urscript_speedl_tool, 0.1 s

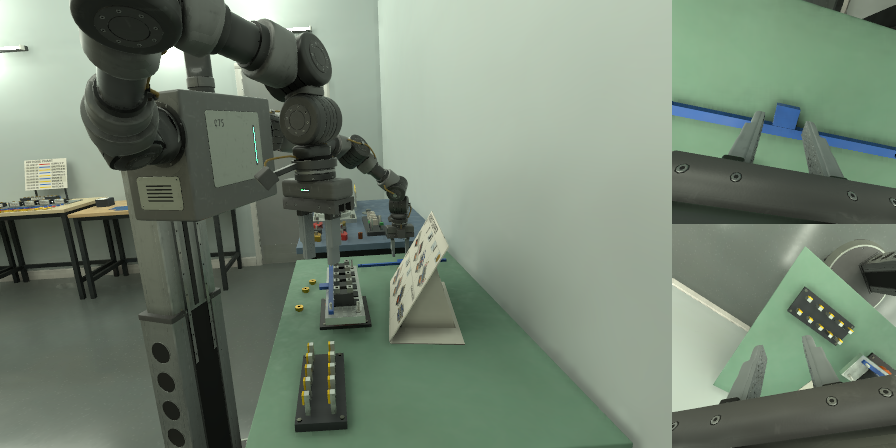R -36 189 601, 0 100 0, -76 0 65, 42. L 237 511 1562, 0 100 0, 100 0 3, 44. Base. Camera 552, -1 23 97, 100 6 0

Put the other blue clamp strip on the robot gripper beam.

speedl(in_tool([0.000, 0.000, 0.000, 0.00, 0.00, 0.00]), a=5) # right
rq_move(157) # right
speedl(in_tool([-0.009, 0.006, 0.033, 0.00, 0.00, 0.00]), a=5) # left
rq_move(152) # left
set_base([0.000, 0.000, 0.00])
